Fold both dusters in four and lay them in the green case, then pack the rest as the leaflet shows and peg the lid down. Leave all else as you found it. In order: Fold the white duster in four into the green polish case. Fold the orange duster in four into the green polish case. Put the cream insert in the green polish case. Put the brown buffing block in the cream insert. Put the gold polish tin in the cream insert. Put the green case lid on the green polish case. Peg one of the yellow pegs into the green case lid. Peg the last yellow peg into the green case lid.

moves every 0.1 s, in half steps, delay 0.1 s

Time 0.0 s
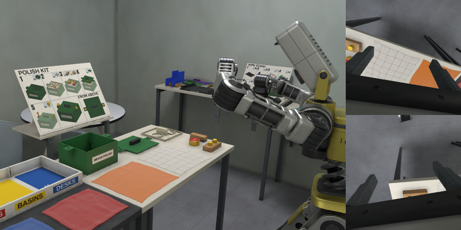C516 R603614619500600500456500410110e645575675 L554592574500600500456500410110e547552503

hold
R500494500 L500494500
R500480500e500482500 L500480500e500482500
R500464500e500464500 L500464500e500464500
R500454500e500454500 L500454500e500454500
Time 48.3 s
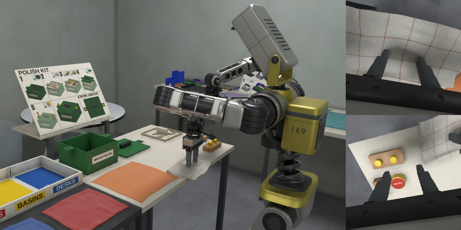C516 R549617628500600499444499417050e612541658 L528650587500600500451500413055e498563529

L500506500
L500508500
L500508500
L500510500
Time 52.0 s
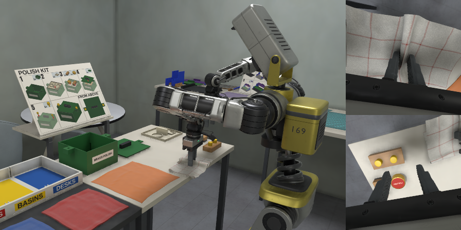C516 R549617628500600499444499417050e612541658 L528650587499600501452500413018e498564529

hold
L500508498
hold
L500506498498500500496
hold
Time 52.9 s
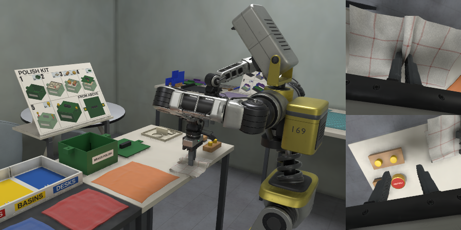C516 R549617628500600499444499417050e612541658 L528650587500600500452500412008e498564529

L500508500500500500504
hold
L500506498500500500495
hold
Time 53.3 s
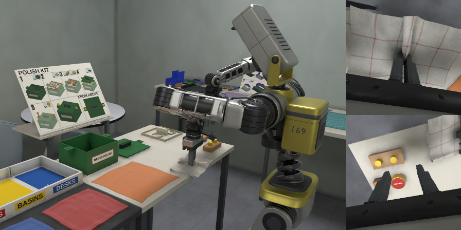C516 R549617628500600499444499417050e612541658 L528650587500600500452500412005e498564529

hold
L500508498
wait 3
L500506498
hold
hold
L500508498
hold
hold
L500498500
L500494498
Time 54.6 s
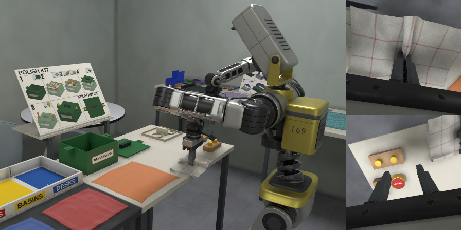C516 R549617628500600499444499417050e612541658 L528650587500600501452500412003e498564529

L500488500
L500480500
L498476502
L498476502498500498500
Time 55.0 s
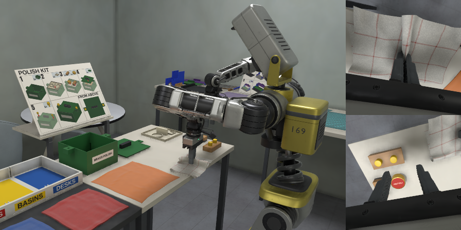C516 R549617628500600499444499417050e612541658 L527647587500600501452500412003e498562528

L498474502
L496472502
L496472500
L494472501
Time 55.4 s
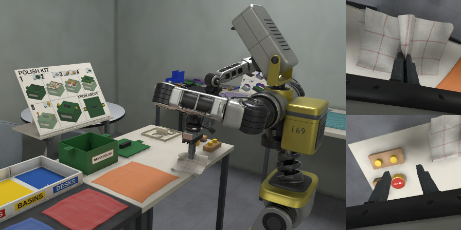C516 R549617628500600499444499417050e612541658 L527642587500600500452500412003e498560527

L494470503500502500500
L494466505
L494466505
L492466503
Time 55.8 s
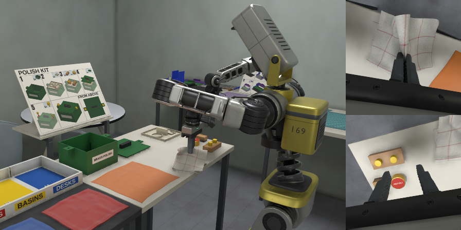C516 R549617628500600499444499417050e612541658 L526635588500600500451500413003e497555526

L490466505500502500500
L490464505
L489464507
L487466507500502500500
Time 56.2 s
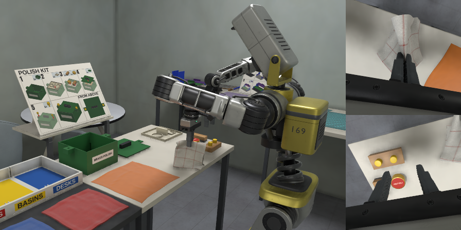C516 R549617628500600499444499417050e612541658 L524628589500600500450500413003e498553525

L482468506
L480466504500502500500
L476466502
L474468503500502500500
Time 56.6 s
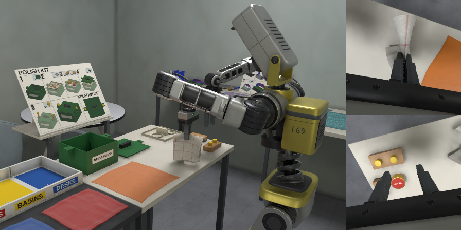C516 R549617628500600499444499417050e612541658 L521621590500600500449500414003e498550523

L470472503500504500500
L470476503e502486496
L470482501498502500500
L472488501
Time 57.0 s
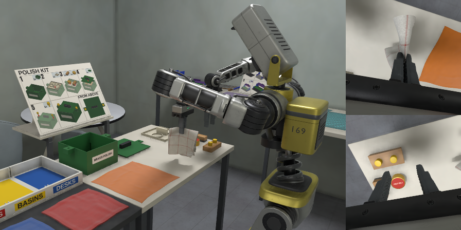C516 R549617628500600499444499417050e611541658 L514614591500600500447500415003e498547521

L472494499500502500500
L472494499
L474496497500504500500
L474496497
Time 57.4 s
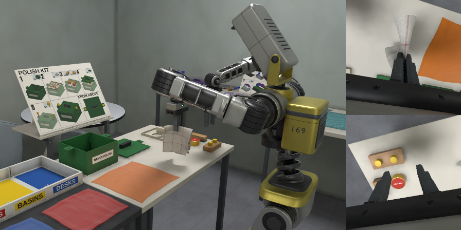C516 R549617628500600499444499417050e611541658 L509612591501600499447500415003e497547520

L474498497
L474498497500502500500
L475500494
L477500494
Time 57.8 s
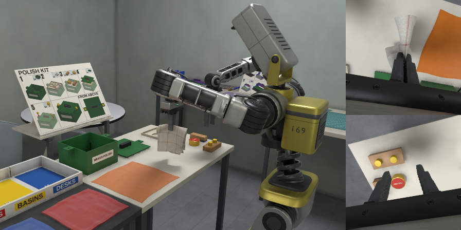C516 R549617628500600499444499417050e611541658 L503612590501600499445500417003e497548519

L481500496
L484500498500502500500
hold
L496500498
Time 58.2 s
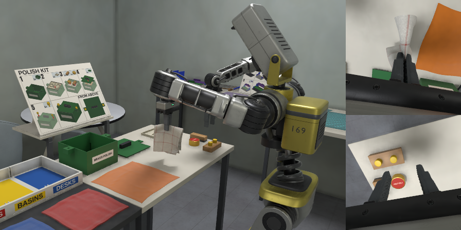C516 R549617628500600499444499417050e611541658 L499612589501600499444500417003e496549518

hold
hold
hold
hold
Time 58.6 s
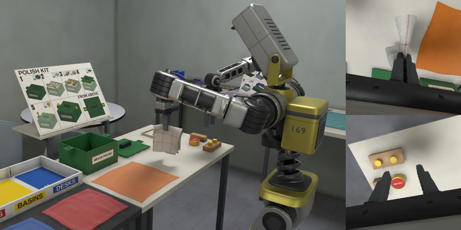C516 R549617628500600499444499417050e611541658 L498612589501600499444500417003e496549518

hold
hold
hold
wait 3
Re502508500 L498486496
